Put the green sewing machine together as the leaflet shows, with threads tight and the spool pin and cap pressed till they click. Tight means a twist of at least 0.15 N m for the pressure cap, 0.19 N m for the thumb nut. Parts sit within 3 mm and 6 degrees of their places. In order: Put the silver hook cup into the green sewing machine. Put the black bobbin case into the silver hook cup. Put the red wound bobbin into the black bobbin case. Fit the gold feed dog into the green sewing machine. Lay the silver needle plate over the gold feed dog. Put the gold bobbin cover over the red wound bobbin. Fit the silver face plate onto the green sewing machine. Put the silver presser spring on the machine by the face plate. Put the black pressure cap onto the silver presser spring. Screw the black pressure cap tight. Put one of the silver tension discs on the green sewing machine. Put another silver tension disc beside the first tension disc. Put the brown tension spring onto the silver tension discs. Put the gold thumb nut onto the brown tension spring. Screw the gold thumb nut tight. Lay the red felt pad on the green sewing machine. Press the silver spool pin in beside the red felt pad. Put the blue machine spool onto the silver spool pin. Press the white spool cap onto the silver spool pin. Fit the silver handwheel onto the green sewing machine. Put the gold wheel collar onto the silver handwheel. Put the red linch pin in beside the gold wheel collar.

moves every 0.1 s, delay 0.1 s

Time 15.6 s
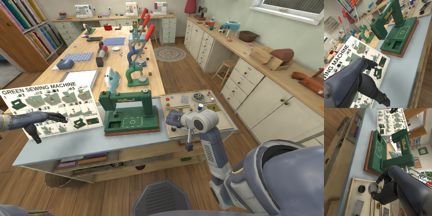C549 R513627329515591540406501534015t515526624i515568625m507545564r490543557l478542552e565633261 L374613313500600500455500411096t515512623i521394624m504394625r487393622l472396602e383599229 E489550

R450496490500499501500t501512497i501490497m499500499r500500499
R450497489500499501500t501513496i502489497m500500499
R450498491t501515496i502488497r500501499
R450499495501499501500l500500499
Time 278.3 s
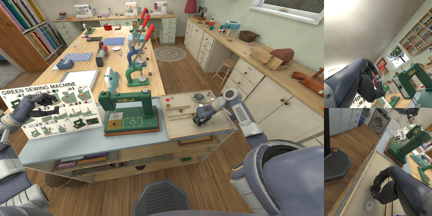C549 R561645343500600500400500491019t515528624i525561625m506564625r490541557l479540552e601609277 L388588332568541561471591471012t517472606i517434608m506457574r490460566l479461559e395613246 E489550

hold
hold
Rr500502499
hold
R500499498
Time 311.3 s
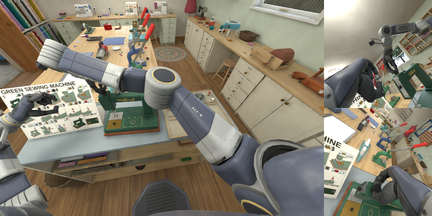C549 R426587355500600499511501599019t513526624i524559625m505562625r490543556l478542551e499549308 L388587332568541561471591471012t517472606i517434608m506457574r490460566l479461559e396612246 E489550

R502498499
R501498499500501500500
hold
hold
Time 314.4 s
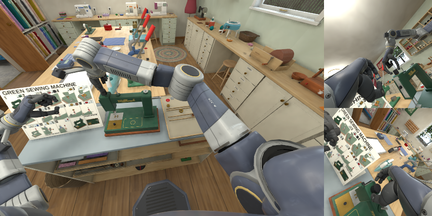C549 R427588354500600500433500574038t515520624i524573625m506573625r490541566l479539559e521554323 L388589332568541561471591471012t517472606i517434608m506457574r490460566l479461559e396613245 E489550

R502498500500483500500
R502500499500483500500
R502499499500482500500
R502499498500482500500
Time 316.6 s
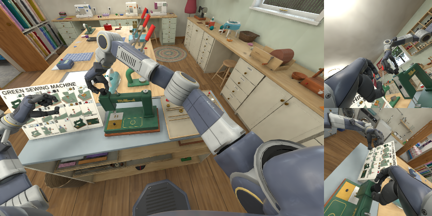C549 R427588354500600500400500497027t515526624i524568625m506566625r490541566l479539559e518559321 L388589332568541561471591471012t517472606i517434608m506457574r490460566l479461559e396613245 E489550

Rt500498500i500497500
Ri500497501m500501500
Ri500497501
Ri500496500
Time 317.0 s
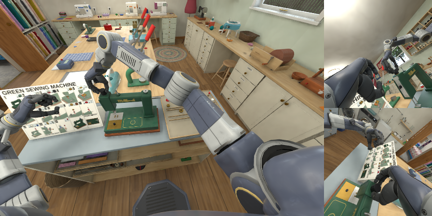C549 R427588354500600500400500497026t515524624i524564626m506566625r490541566l479539559e518559321 L388589332568541561471591471012t517472606i517434608m506457574r490460566l479461559e396613245 E489550

Ri500494500m500499500
Ri500494500m500499500
Rt500505499i499497499m500498499
R502499499500501500500t501515497i498494497m500494498r500500498l500501498
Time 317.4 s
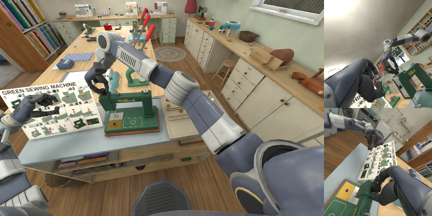C549 R427588354500600500400500497023t515524624i524560626m506565625r490541566l479539559e518559321 L388589332568541561471591471012t517472606i517434608m506457574r490460566l479461559e396613245 E489550

R502499499500504500500t502523494i498490496m499490496r500500497l501500497
R502499500500508500500t501513497i499493497m500494498l501500497e505498503 Le499500501
R502499500500513500500t502515496i499492497m500494497r500500497l501501497
R501499500500516500500t502516496i498491497m500493497r500500497l500500498
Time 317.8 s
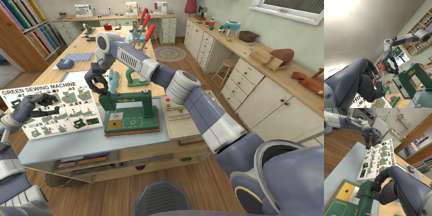C549 R427588354500600500400500509020t515527624i524561625m506564625r490541562l479539556e520558322 L388588332568541561471591471012t517472606i517434608m506457574r490460566l479461559e396613245 E489550

R501499500500517500500i498491497l500500498
R501499500500518500500r499500497l500500498
R501499500500518501500l500501498
R501499500501518501500r500501497l500501498
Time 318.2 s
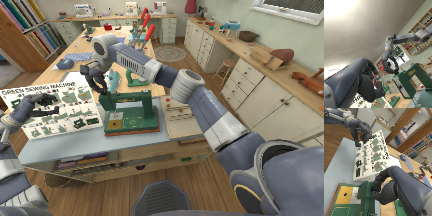C549 R427588354500600500406500535020t515527624i524560625m506564624r490541559l479540553e523558324 L388588332568541561471591471012t517472606i517434608m506457574r490460566l479461559e396613245 E489550

R501499500501518500500t502519494i498490497m500492497l500501498e500492500
R501499500500517500500t501516495i499492497m500493497r500501498
R501499500500517500500t502519494i498491497m499492497r500501499l500501499
R501499500500518500500t502521493i498490496m499491496l500501499
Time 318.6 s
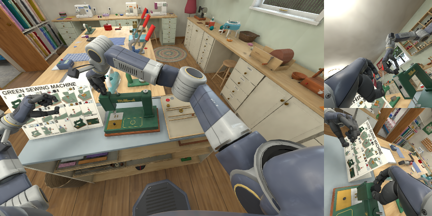C549 R427588354500600500419500559020t515527624i524560625m506564624r490542557l478541551e523556324 L388588332568541561471591471012t517472606i517434608m506457574r490460566l479461559e396613245 E489550

R501499501500518500500t502519494i498491497m499492497r499501499
R501499501500518500500t502521493i498490496m500491496r499501499
R502499501500518500500t502524492i498489496m500490496
R502499500500517500500
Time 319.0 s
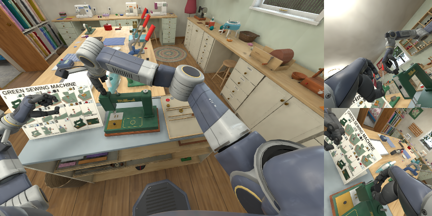C549 R426588355500600500435500576019t515527624i524560625m506563624r490543556l478542551e521554323 L388588332568541561471591471012t517472606i517434608m506457574r490460566l479461559e396613246 E489550

R501499501500517500500e488492493
R501499501500518500500
R502499500500518500500
R501499500500518499500
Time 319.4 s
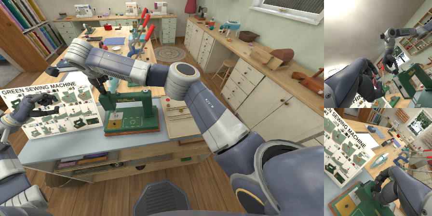C549 R426588355499600500461500592019t514527624i523559625m506563624r490543556l478542551e515551319 L388588332568541561471591471012t517472606i517434608m506457574r490460566l479461559e396613246 E489550

R502499501500518499500
R502498501501517500500
R502498500501517500500
R502499500500518500500
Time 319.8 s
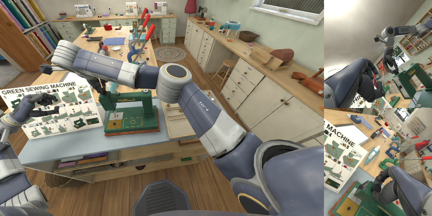C549 R426588355500600500486500599019t514527624i523559625m506563624r490543556l478542551e508550315 L388588332568541561471591471012t517472606i517434608m506457574r490460566l479461559e396613246 E489550

R502499501500518500500
R502498501500517500500
R502499500500514500500t504525492i499491497
R503499500500509500500
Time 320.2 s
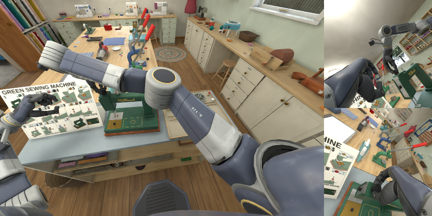C549 R426588355500600500511500599019t513527624i524559625m506563624r490543556l478542551e500549308 L388588332568541561471591471012t517472606i517434608m506457574r490460566l479461559e396613246 E489550

R503499500500504500500
hold
hold
R502499500t503518495i498494498m500493497
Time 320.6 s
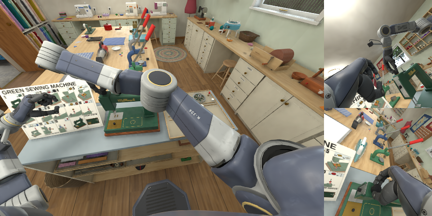C549 R426588355499600500515500599019t514527624i524559625m506563624r490543556l478542551e499549307 L388588332568541561471591471012t517472606i517434608m506457574r490460566l479461559e396613246 E489550

Rt501505499i499498499m500498499
Rt500499500i500501500m500501500
Rt500498500i501502500m500502500
Rt500498500i501504500m500504500
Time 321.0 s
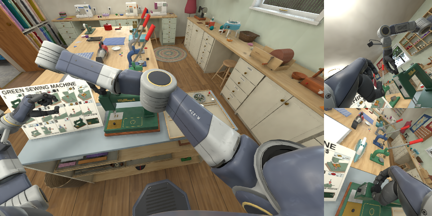C549 R426588356500600500515500599023t513524624i524559625m506564624r490543556l478542551e498549307 L388588332568541561471591471012t517472606i517434608m506457574r490460566l479461559e396613246 E489550

Rt501497499i500506500m500505500
Rt501496499i500510500m500506500r500497503l500499501
Rt502497500m500505501r500498506l501498505
Rt501500501i499506501r500499505l500498504
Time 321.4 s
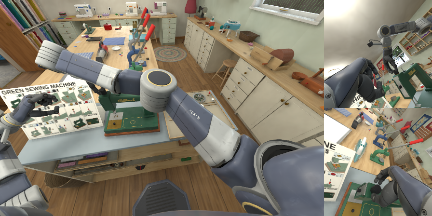C549 R426588356500600500515500599033t514520624i524568625m506570624r490541557l478541551e498549307 L388588332568541561471591471012t517472606i517434608m506457574r490460566l479461559e396613245 E489550

Rt501502501r500500503l501499506
Rr500500502
R502499498500496500500r500500502l501499504
R502499498500492500500r500500502l500500502
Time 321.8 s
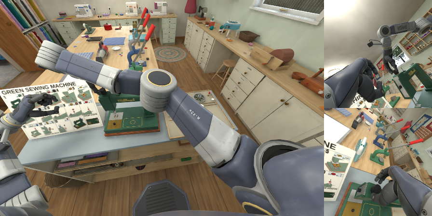C549 R426588355500600500514500599035t515521625i523572626m506572625r490540562l479540558e498549307 L388588332568541561471591471012t517472606i517434608m506457574r490460566l479461559e396613245 E489550

R502500498500488500500r500500502l500500501e514498512
R502499498500484500500r500500502
R502498498500482500500r500500502
R502499498500482500500
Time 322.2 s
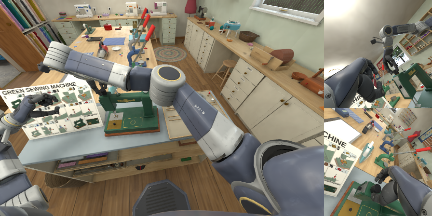C549 R426588355500600500493500600035t515522625i523572626m506572625r490540565l479539559e505549312 L388589332568541561471591471012t517472606i517434608m506457574r490460566l479461559e396613245 E489550

R501500498500483500500
R501500498500483501500
R501499498500482501500
R502498499500482500500
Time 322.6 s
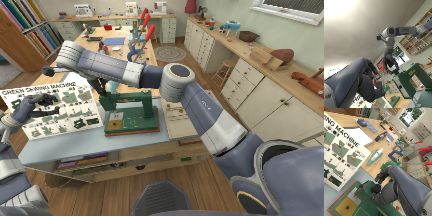C549 R426588355500600500467500594035t515522625i523572626m506572625r490540566l479539559e512551318 L388589332568541561471591471012t517472606i517434608m506457574r490460566l479461559e396613245 E489550

R502499499500483500500
R502499499500483500500e511502506
R502500499500483500500
R502499499500483501500
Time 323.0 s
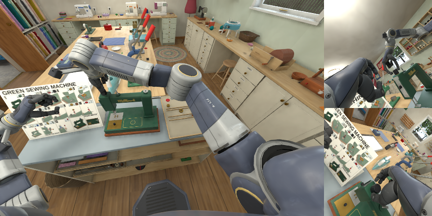C549 R426588355501600501440500580035t515522625i523572626m506572625r490540566l479539559e519553322 L388589332568541561471591471012t517472606i517434608m506457574r490460566l479461559e396613245 E489550

R502499498499482501500
R503499499499482500500
R502499499500483500500
R501499498500483500500
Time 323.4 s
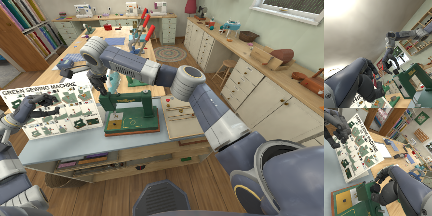C549 R427588355500600500421500561035t515522625i523572626m506572625r490540566l479539559e523556323 L388589332568541561471591471012t517472606i517434608m506457574r490460566l479461559e396613245 E489550

R502500498500483500500
R502500499500483501500
R502499498500482501500
R502499499500482500500e496501499 Le499500501
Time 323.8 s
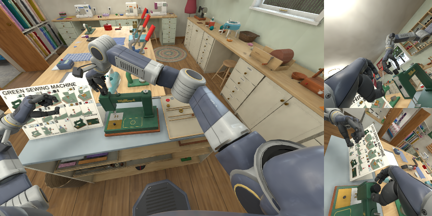C549 R427588354500600500409500542035t515522625i523572626m506572625r490540566l479539559e523558324 L388589332568541561471591471012t517472606i517434608m506457574r490460566l479461559e396613245 E489550

R501500498500483500500e493499498
R501499498500483500500 Le499501501
R502500498500482500500
R503500498500483500500
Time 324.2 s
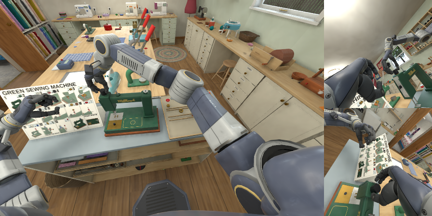C549 R427588354500600500401500516035t515522625i523572626m506572625r490540566l479539559e521558323 L388588332568541561471591471012t517472606i517434608m506457574r490460566l479461559e396612245 E489550

R502498498500487500500
R502499498500491500500
R502499499500495501500
hold
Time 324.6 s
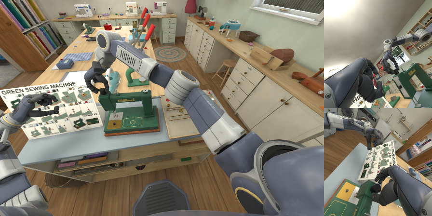C549 R427588354500600500400500497035t515522625i523572626m506572625r490540566l479539559e518558321 L388588332568541561471591471012t517472606i517434608m506457574r490460566l479461559e396613245 E489550

hold
Rt500506500i500493500m500495500
hold
Rt500506500i500493500m500495500
Rt500500499i500493500m500495500
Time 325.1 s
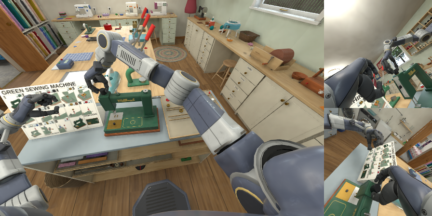C549 R427588354500600499400500497026t515525625i523566626m506567625r490540566l479539559e518558321 L388588332568541561471591471012t517472606i517434608m506457574r490460566l479461559e396613245 E489550

Ri500493500m500495500
Ri500493500m500495500
Rt500501500i500497499m500499500
Rt501513498i499494498m500496498r500500499l500500499
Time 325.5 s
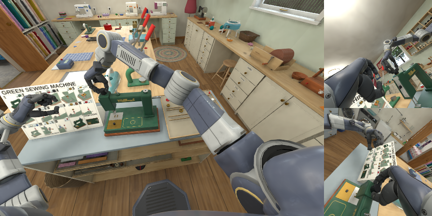C549 R427588354499600499400499497023t515524624i524560627m506563626r490540566l479539559e518558321 L388588332568541561471591471012t517472606i517434608m506457574r490460566l479461559e396613245 E489550

Rt502524493i498490495m499492495r500500497l500500497
Rt503530490i497486494m499488494l501500497
Ri497486494r500500497
Ri497485495m500487495r500500497l501501498
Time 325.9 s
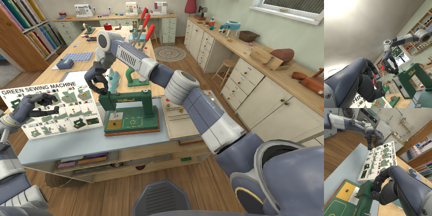C549 R427588354500600499400500497019t516527624i524559625m506563625r490540563l479539557e518558321 L388588332568541561471591471012t517472606i517434608m506457574r490460566l479461559e396613245 E489550

Rl500500498
R501499499501501500500t502527490r500500497l500500498
R502499499501504500500r500501497l500500498
R502499500500508500500
